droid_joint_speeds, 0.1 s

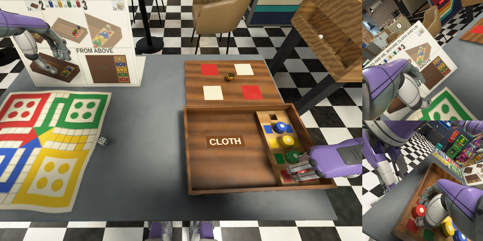R joints 132 113 -117 131 112 -72 -82, 239 -316 47, -1 0 -100, -4 100 0, 31, tips 14 23 125, 24 70 126, 7 69 125, -10 43 56. L joints 109 83 -68 117 77 -66 27, 498 328 182, 0 0 -100, -98 17 0, 39, tips 15 -20 124, 21 -74 125, 4 -74 125, -12 -75 122. Torso joints 348. Base. Head 0 60. Camera 175 0 431, 50 0 -87, 0 -100 0

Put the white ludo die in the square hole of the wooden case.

[0.37, 0.13, 0.12, 0.09, 0.10, -0.42, 0.23, 0.51, 0.010, -0.016, 0.000, -0.001, 0.020, 0.000, 0.000, 0.020, 0.000, 0.000, -0.010, 0.020, 0.02, 0.00, 0.01, 0.00, 0.01, -0.02, 0.00, 0.58, 0.000, 0.000, 0.000, 0.000, 0.000, 0.000, 0.000, 0.000, 0.000, 0.000, 0.000, 0.000, -0.007, 0.000, 0.000, 0.00, 0.00, 0.00]
